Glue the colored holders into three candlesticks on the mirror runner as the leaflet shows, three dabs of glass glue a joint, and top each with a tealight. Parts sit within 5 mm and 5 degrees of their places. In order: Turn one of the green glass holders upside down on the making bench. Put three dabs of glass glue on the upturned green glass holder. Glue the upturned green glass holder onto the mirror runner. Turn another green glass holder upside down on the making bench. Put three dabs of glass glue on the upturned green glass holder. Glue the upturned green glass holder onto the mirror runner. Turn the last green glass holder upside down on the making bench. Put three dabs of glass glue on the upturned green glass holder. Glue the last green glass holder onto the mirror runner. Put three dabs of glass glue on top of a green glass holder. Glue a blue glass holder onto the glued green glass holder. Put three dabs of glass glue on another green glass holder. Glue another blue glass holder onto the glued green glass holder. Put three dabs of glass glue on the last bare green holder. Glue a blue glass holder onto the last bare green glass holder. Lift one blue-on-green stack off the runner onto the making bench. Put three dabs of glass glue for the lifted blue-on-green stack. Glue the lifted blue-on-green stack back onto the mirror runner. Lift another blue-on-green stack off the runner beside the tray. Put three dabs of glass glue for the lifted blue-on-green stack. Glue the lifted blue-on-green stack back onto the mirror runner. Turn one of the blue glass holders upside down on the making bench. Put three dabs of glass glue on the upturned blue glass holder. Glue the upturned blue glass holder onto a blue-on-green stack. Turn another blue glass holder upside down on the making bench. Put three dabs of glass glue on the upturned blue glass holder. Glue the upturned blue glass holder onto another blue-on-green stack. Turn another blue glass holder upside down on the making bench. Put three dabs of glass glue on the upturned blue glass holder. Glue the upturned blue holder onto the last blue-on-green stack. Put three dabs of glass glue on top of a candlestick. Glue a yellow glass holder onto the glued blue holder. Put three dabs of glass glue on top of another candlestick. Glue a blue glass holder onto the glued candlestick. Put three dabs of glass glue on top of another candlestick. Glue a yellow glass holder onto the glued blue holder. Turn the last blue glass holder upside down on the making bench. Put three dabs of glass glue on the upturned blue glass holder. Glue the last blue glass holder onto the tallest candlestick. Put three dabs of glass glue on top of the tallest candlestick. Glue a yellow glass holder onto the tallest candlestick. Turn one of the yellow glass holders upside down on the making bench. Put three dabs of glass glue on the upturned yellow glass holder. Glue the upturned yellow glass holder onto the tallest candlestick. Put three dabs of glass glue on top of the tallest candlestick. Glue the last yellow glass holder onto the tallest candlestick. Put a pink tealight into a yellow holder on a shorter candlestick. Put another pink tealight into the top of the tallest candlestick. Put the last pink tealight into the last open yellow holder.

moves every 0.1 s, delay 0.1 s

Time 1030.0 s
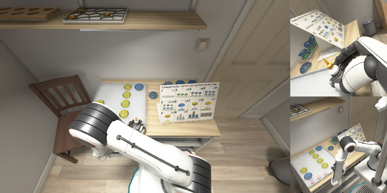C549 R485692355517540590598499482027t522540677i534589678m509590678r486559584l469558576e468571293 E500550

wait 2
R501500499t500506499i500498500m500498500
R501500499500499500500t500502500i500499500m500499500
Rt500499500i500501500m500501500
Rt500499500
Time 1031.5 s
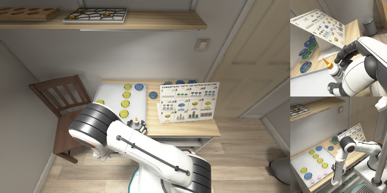C549 R485692355516540590599499483064t521524677i534609678m509609678r486558588l469557579e468571293 E500550

Rr500500503l500500502
Rr500500503l500500502
Rl500500502
Rr500499502
Rl501499501
Rl501499501
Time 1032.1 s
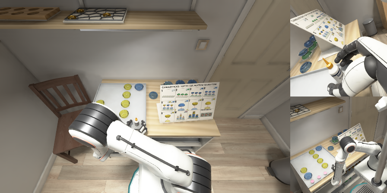C549 R485692355516540590599499483065t521523677i534609678m509610678r486558593l469557583e468571293 E500550

hold
Rl500499501
Rt500498500i500502500m500502500
R500497497t500493500i500508500m500507500
R500495494t500488500i500513500m500512500l501500501
R499491488t500486500i500514500m500513500
R498487484500501500500
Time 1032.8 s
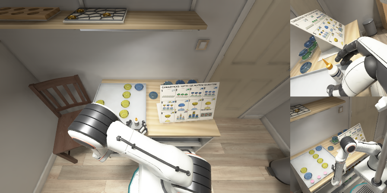C549 R485691354516540590599499483080t521516677i534617678m509617678r486557594l470555584e468570292 E500550

R497484482501502500500
R496484482502503501500
R495485485503505503500
R494486490504508504500
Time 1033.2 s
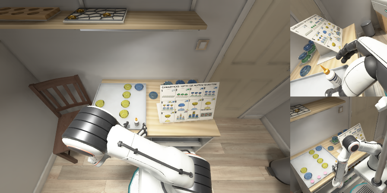C549 R484685346518539590598500481097t521507677i534626678m509626678r486557594l470556585e469565286 E500550

R493488495506511505500
R493491499508512507500
R493492502509513507500
R493492502509514507500
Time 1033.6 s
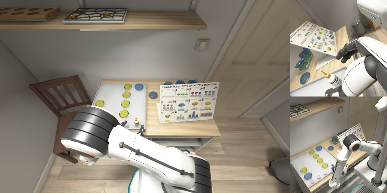C549 R481679343528534590594510467098t521507677i534626678m509626678r486557594l470556585e470564286 E500550

R493492502508513507500
R493491501508513508500
R493490501509513507500
R493491501509513507500
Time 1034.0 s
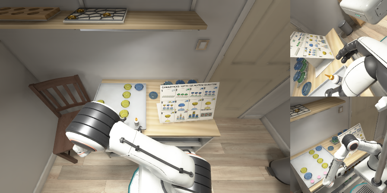C549 R478675344543526586583525450098t521507677i534626678m509626678r486557594l470556585e471565289 E500550

R492491501508513507500
R491491501508514507500
R492490501508514507500
R492490501508513506500
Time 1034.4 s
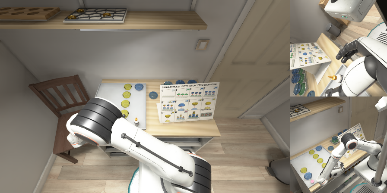C549 R475671344558521578568540438098t521507677i534626678m509626678r486557594l470556585e471566293 E500550

R493489501509514506500
R493490502509513506500
R493489504509512507500
R493488504509513507500
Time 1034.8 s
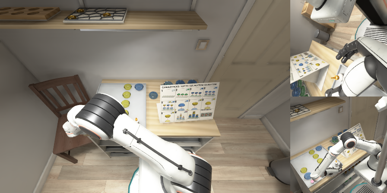C549 R472666344572518567550554432098t521507677i534626678m509626678r486557594l470556585e473566297 E500550

R494487506509513506500
R494486507510513506500
R495486508510512506500
R496486508510512506500
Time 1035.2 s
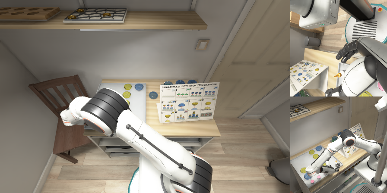C549 R469661346582517554530567433098t521507677i534626678m509626678r486557594l470556585e475565300 E500550

R498486511511511506500
R500486513512510505500
R502485515513510505500
R503485515514510505500
